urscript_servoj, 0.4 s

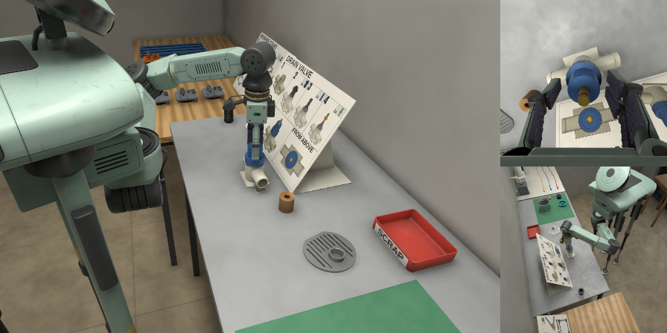R joints -68 103 63 122 64 105 157, 578 28 110, 0 0 -100, 61 79 0, 66. Torso joints 584. Base. Camera 58 -619 611, 51 65 -56, 80 -60 2
servoj([-1.1954, 1.7927, 1.0952, 2.1380, 1.1129, 1.8338, 2.7367])
rq_move(115)
set_torso([0.584])
set_base([0.000, 0.000, 0.0000])

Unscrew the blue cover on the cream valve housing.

rq_move(193)
